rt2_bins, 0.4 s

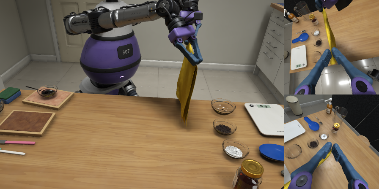R 820 -200 1057, 76 -7 -64, -9 -100 0, 2. L 681 -66 1059, 48 -47 -74, -71 -71 -1, 3. Camera 1231 -802 1356, -64 56 -53, 65 76 2

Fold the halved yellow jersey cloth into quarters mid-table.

0 112 112 112 130 138 90 243 114 112 114 101 100 130 241
